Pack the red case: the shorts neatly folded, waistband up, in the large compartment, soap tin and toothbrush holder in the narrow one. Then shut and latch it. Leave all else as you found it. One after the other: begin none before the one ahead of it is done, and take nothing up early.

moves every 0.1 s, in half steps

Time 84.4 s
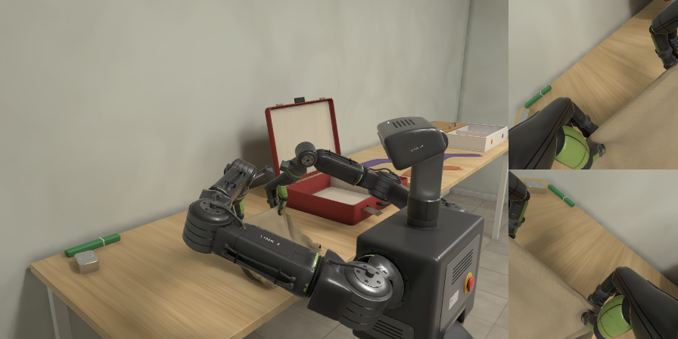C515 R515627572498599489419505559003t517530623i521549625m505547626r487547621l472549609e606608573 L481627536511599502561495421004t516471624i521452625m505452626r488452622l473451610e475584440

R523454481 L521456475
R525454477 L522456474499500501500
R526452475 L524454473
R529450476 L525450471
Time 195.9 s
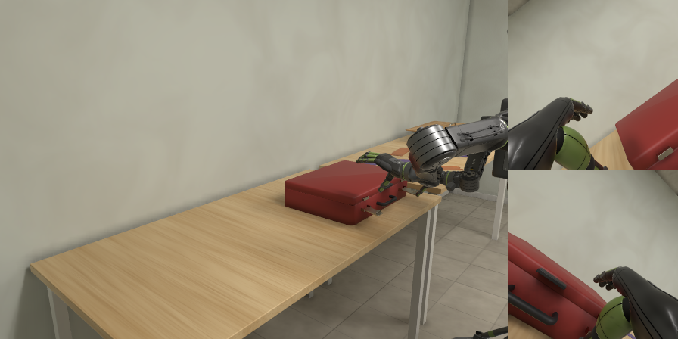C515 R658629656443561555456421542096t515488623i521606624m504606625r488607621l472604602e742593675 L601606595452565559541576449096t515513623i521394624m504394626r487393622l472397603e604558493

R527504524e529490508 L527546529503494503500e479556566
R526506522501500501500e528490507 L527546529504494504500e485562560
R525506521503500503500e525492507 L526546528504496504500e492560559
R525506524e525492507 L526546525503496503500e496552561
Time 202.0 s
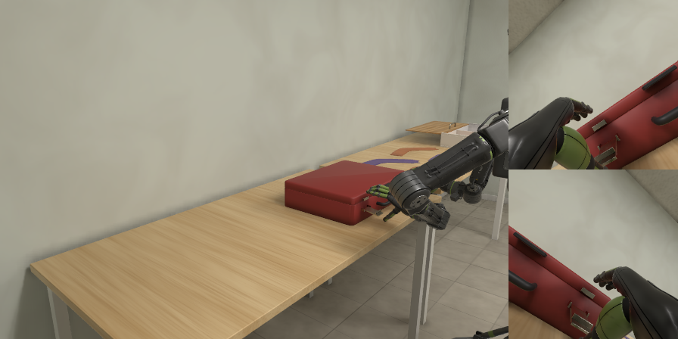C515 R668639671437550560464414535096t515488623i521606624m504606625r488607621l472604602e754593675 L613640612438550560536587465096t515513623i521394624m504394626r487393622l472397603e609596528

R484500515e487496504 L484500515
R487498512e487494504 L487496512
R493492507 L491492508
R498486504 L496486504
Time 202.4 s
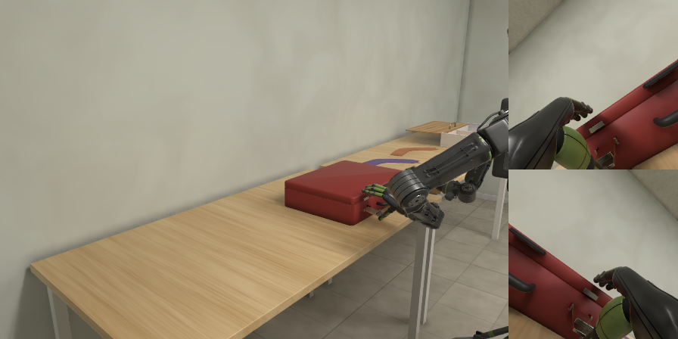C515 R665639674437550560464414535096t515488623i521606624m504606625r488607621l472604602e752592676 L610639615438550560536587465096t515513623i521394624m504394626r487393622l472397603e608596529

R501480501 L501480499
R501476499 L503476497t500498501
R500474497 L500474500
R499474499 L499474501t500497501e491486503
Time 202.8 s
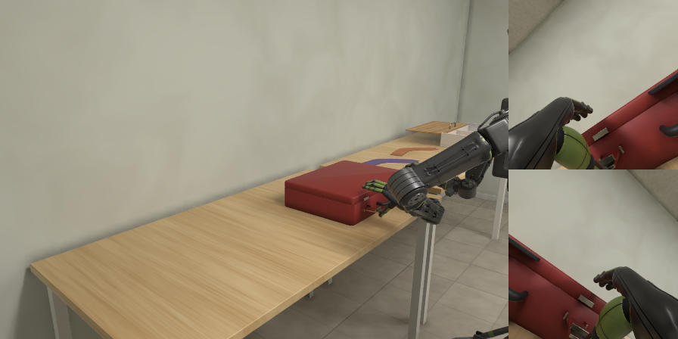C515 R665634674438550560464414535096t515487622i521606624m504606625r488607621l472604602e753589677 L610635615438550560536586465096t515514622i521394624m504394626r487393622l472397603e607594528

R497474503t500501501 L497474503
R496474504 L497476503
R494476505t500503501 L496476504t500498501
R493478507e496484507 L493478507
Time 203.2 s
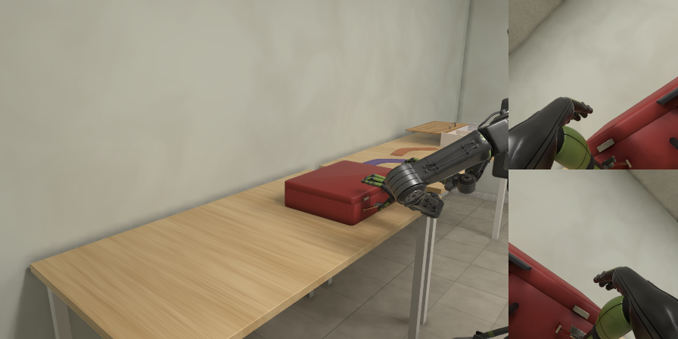C515 R664629675438551560464414535096t515487623i521606624m504606625r488607621l472604602e754587678 L609630616438550560536587465096t515512623i521394624m504394626r487393622l472397603e605591527

R491476508 L491476508
R491476508 L491476508
R491478508t501501500 L493478507
R493480507 L493480507
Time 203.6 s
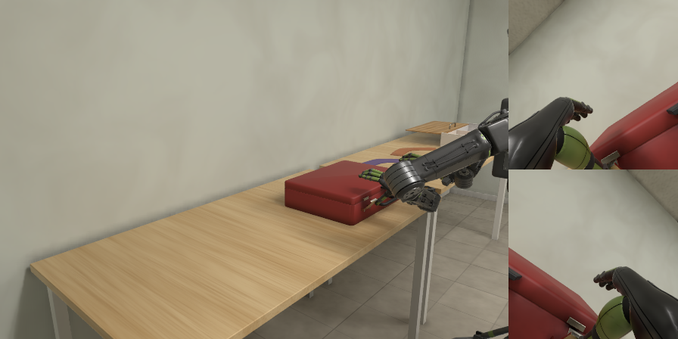C515 R662625677438550560464414535096t515488623i521606624m504606625r488607621l472604602e754584680 L607626618438550560536587465096t515511623i521394624m504394626r487393622l472397603e604588527

R493482507 L493482507
R493484507 L493482507t501500500
R491484508t500501500 L490484507
R493486507 L491488508e496488507
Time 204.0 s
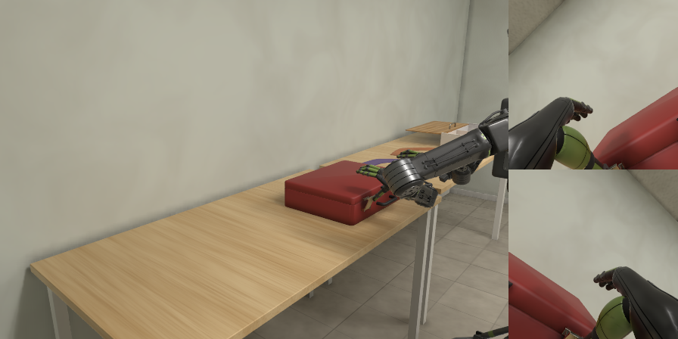C515 R660621679437550560464414535096t516488623i521606624m504606625r488607621l472604602e754582680 L605622620438550560536587465096t516512623i521394624m504394626r487393622l472397603e603586527

R496492504t500502500 L496492504t500499500
Lt499499500
Rt500502500
Rt500503501
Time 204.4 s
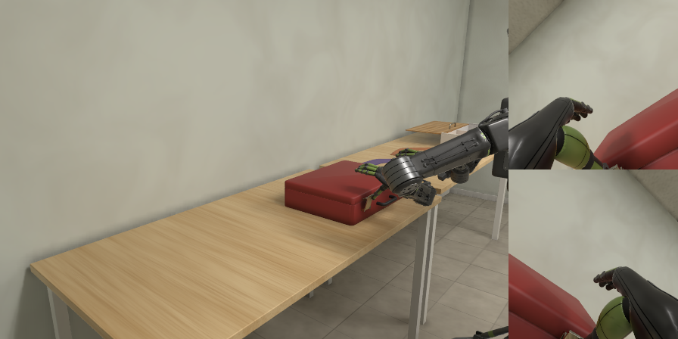C515 R659621680438550560464414535096t516490623i521606624m504606625r488607621l472604602e754581681 L604621621438550560536587465096t515512623i521394624m504394626r487393622l472397603e603585528

hold
R501498499t499502500
Lt500501500
hold
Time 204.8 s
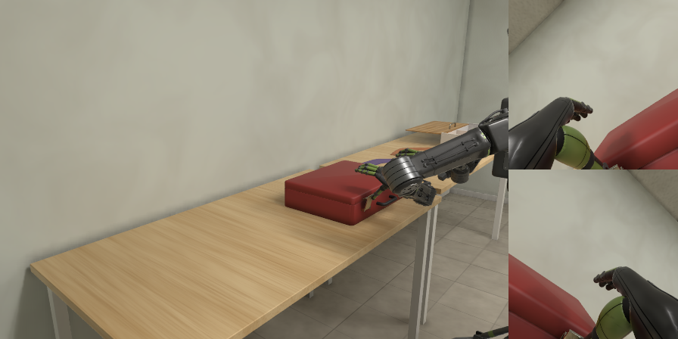C515 R659621680437550560464414535096t515492623i521606624m504606625r488607621l472604602e754581681 L604621621438550560536587465096t515512623i521394624m504394626r487393622l472397603e603585528

hold
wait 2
Rt500500501
Rt500497501
Rt500496500
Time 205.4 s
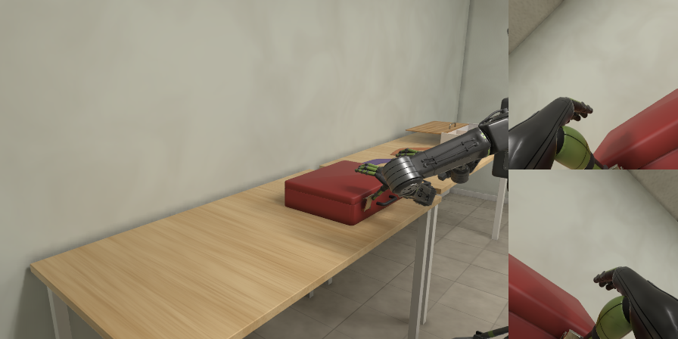C515 R659621680438550560464414535096t515490623i521606624m504606625r488607621l472604602e754581681 L604621621438550560536587465096t515513623i521394624m504394626r487393622l472397603e603585528

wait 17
Lt500499500
hold
hold
hold
hold
hold
hold
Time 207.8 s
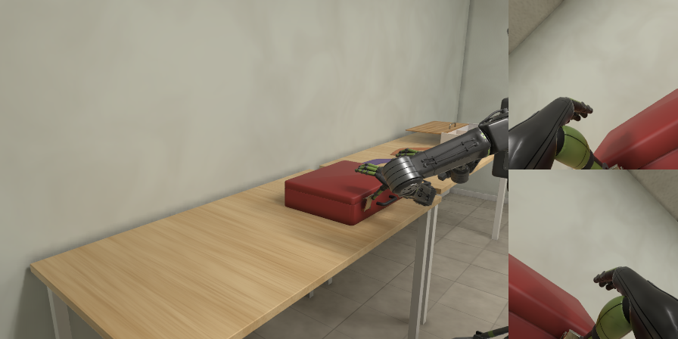C515 R659621680437550560464414535096t515488623i521606624m504606625r488607621l472604602e754581681 L604621621438550560536587465096t515512623i521394624m504394626r487393622l472397603e603585528

hold
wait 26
R499496501 L499496501
R496494504 L496494504
R494494505 L494494505
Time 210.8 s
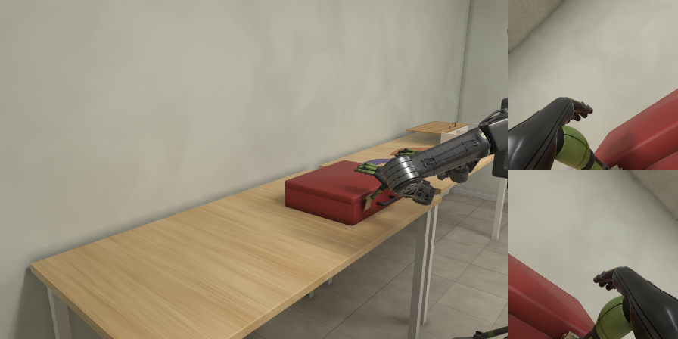C515 R659620680438550560464414535096t515487623i521606624m504606625r488607621l472604602e754581681 L604621622438550560536587465096t515512623i521394624m504394626r487393622l472397603e603585528

R494494505 L494494505
R496494504 L496496504
R497496503 L497496503
R496498501 L497496503
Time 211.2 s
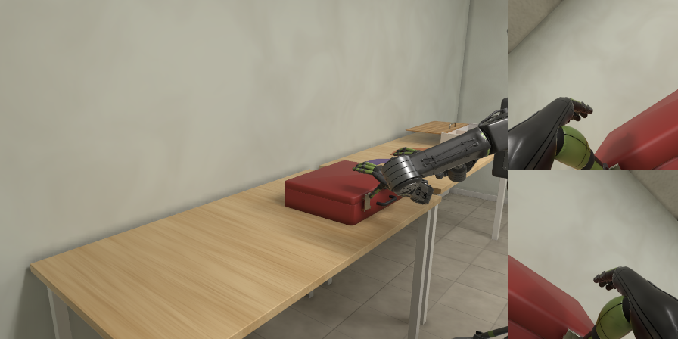C515 R657620682438550560464414535096t515487623i521606624m504606625r488607621l472604602e753581681 L602620623438550560536587465096t515512623i521394624m504394626r487393622l472397603e603585528

L499496501
R500498500
hold
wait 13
L500498500
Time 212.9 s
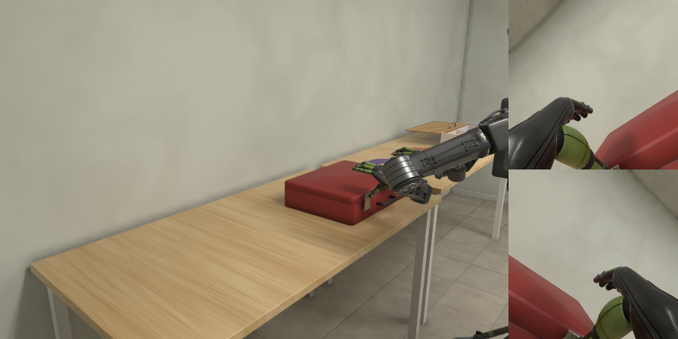C515 R657620682438550560464414535096t515487623i521606624m504606625r488607621l472604602e753581681 L602620623438550560536587465096t515512623i521394624m504394626r487393622l472397603e603585528

hold
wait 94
R500496500
L500498500
R499498501 L499498501
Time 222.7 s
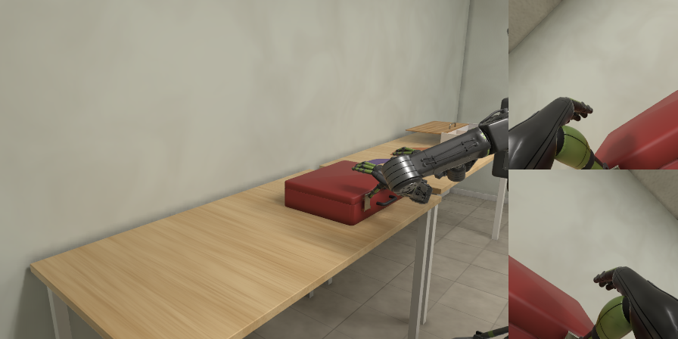C515 R657619682437550560464414535096t515487623i521606624m504606625r488607621l472604602e753581681 L602620623438550560536587465096t515512623i521394624m504394626r487393622l472397603e603585529

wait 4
R500498500 L500498500
hold
Rt501501500
hold
Lt501499500
Lt500501499
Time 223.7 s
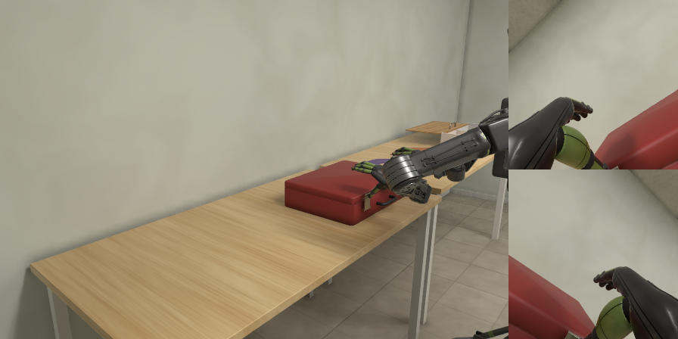C515 R657620682438550560464414535096t515487622i521606624m504606625r488607621l472604602e753581681 L602620624438550560536587465096t515513622i521394624m504394626r487393622l472397603e603585529

Lt500502499
Rt500502500 Lt500503499
Lt500502499
Lt500499501
Rt500503501 Lt500497502
Rt501505501 Lt500497502
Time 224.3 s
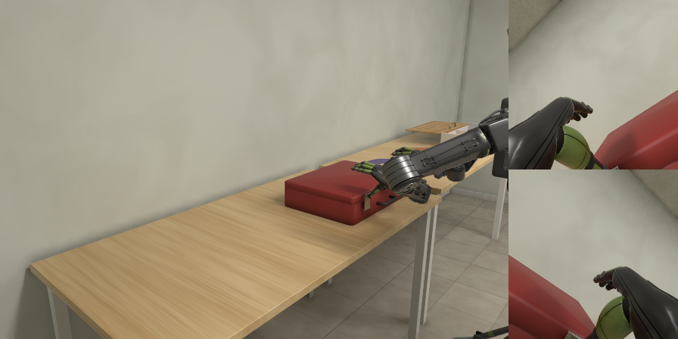C515 R657620682438550560464414535096t515488622i521606624m504606625r488607621l472604602e753581681 L602620624438550560536587465096t515514622i521394624m504394626r487393622l472397603e603585529

hold
Lt500497501
hold
Rt500503501
hold
Lt501497501
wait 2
Lt501497501
Lt500496501
Rt500503500
hold
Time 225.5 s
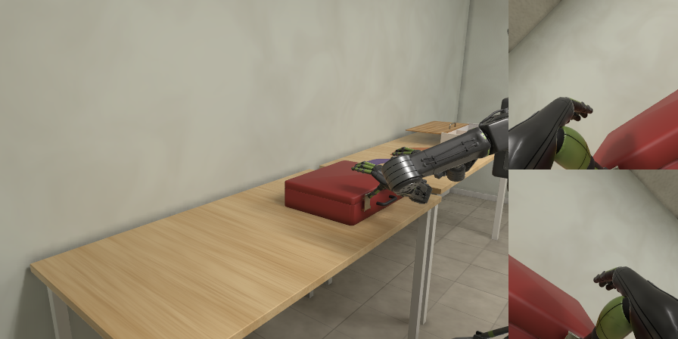C515 R657619682438551559463414535096t515490623i521606624m504606625r488607621l472604602e753581681 L602620624438550560536587465096t515513623i521394624m504394626r487393622l472397603e603585529

Rt500503501
Rt500503501
hold
hold
Lt501496501
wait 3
Lt500496501
R501498499 Lt500495501
R507498493t500503501e496498501 L506496492
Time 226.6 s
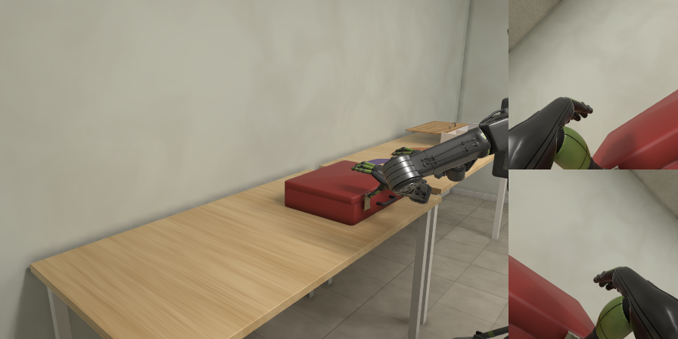C515 R657619682438551560463414535096t515490623i521606624m504606625r488607621l472604602e753581681 L602620624438550560536586465096t515512623i521394624m504394626r487393622l472397603e603585529

R518496484 L516496482
R525494477t500499500 L524496475t500498500
R529492476t500496500 L525492471t500503500e500498492
R532490476 L524490470t500504500
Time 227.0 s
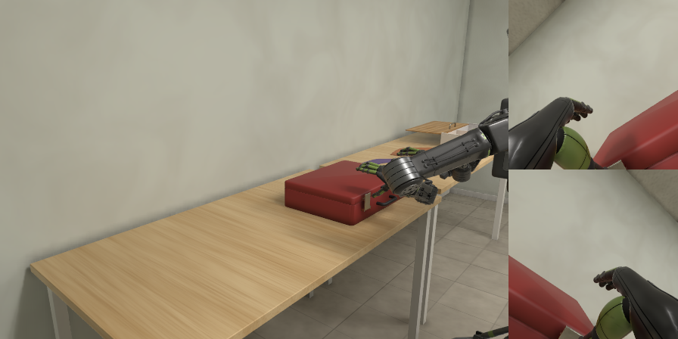C515 R661619678437550560464414535096t515490623i521606624m504606625r488607621l472604602e755580681 L606619619438550560536587465096t515509623i521394624m504394626r487393622l472397603e603585526

R532486476t500497500 L524488470
R531484477 L524486470t500501500
R530480480e517492501 L522482468
R530480483e517490501 L520480468
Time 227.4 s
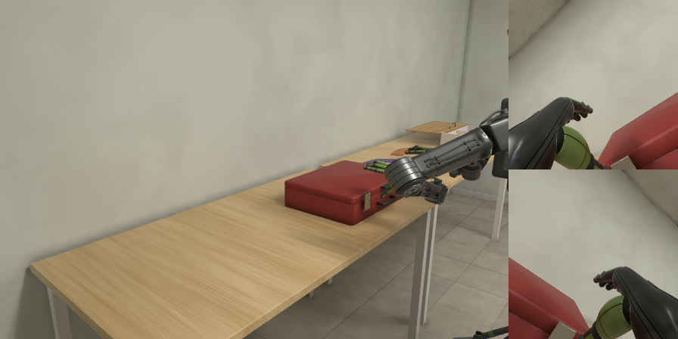C515 R668616673438550560464414535096t515487623i521606624m504606625r488607621l472604602e760580681 L611616612438550560536587465096t515512623i521394624m504394626r487393622l472397603e603585522

R527478485e520490501 L517478471
R526478487e521492499 L515478475
R523480490e518492499 L512480478
R514486492 L508486485
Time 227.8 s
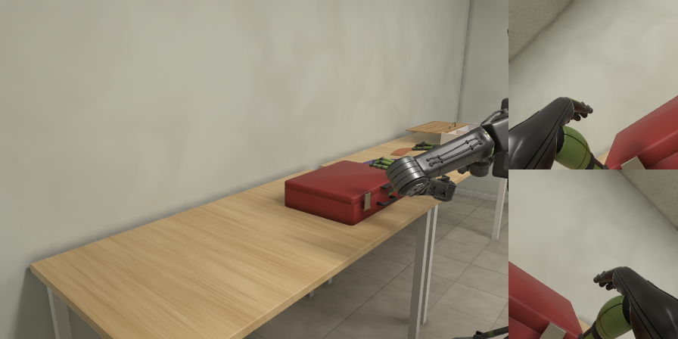C515 R673612671438550560464414535096t515488623i521606624m504606625r488607621l472604602e764578681 L614612607438550560536587465096t515512623i521394624m504394626r487393622l472397603e603583518

hold
R501498499
hold
hold
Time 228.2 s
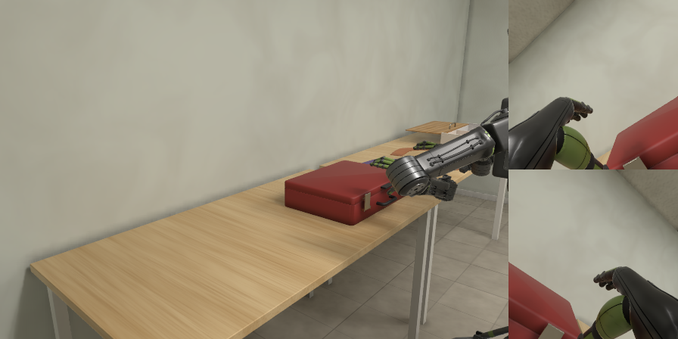C515 R674611670437550560464414535096t515488623i521606624m504606625r488607621l472604602e765577681 L614611606438550560536587465096t515512623i521394624m504394626r487393622l472397603e603583518

hold
hold
hold
hold
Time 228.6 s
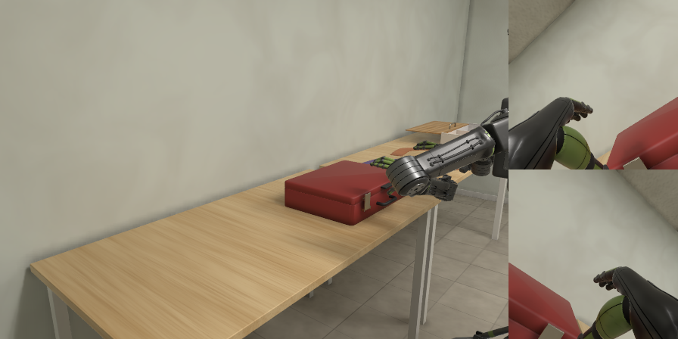C515 R674611670437550560464414535096t515488623i521606624m504606625r488607621l472604602e765577681 L614611606438550560536587465096t515512623i521394624m504394626r487393622l472397603e603583518

hold
hold
hold
hold
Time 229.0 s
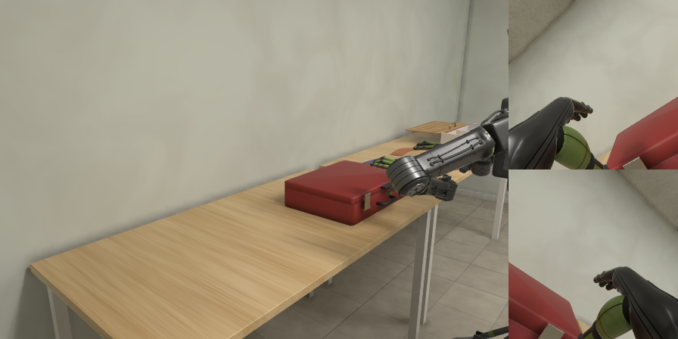C515 R674611670438550560464414535096t515488623i521606624m504606625r488607621l472604602e765577681 L614611606438550560536587465096t515512623i521394624m504394626r487393622l472397603e603583518

done
